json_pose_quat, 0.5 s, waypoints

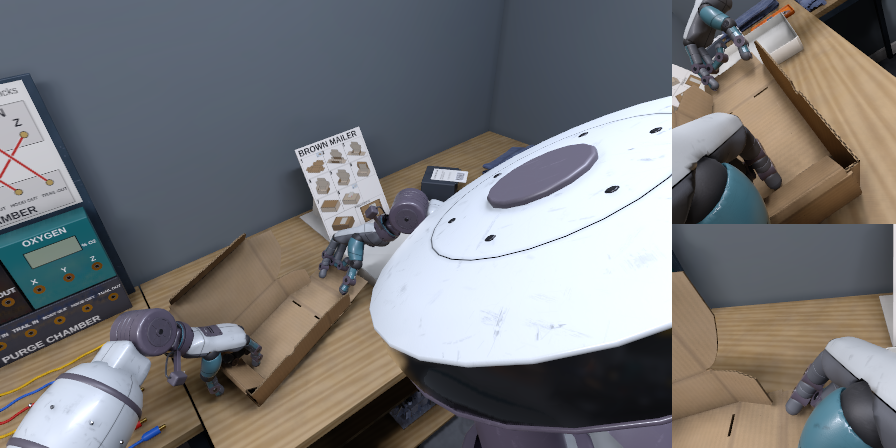R 695 -184 100, -13 66 -74, 98 -1 -18, 49, tips 21 10 153, 21 106 155, 9 54 93. L 642 112 36, 0 -1 -100, -16 99 -1, 48, tips 21 -14 153, 21 -108 154, 9 -56 98. Base. Camera 16 202 808, 70 -42 -57, -56 -82 -9
{"right": {"position": [0.695, -0.184, 0.100], "rotation": [0.308, -0.682, -0.635, -0.192], "gripper": 0.049, "thumb": [0.021, 0.010, 0.153], "index": [0.021, 0.106, 0.155], "middle": [0.009, 0.054, 0.093]}, "left": {"position": [0.642, 0.112, 0.036], "rotation": [0.001, 0.080, -0.997, 0.006], "gripper": 0.048, "thumb": [0.021, -0.014, 0.153], "index": [0.021, -0.108, 0.154], "middle": [0.009, -0.056, 0.098]}, "base": [0.000, 0.000, 0.000]}

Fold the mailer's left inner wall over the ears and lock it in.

{"right": {"position": [0.696, -0.183, 0.099], "rotation": [0.308, -0.683, -0.634, -0.191], "gripper": 0.119, "thumb": [0.021, -0.035, 0.139], "index": [0.028, 0.152, 0.136], "middle": [0.006, 0.123, 0.139]}, "left": {"position": [0.641, 0.118, 0.020], "rotation": [0.003, 0.084, -0.996, 0.001], "gripper": 0.051, "thumb": [0.021, -0.013, 0.153], "index": [0.022, -0.123, 0.153], "middle": [0.008, -0.049, 0.087]}}
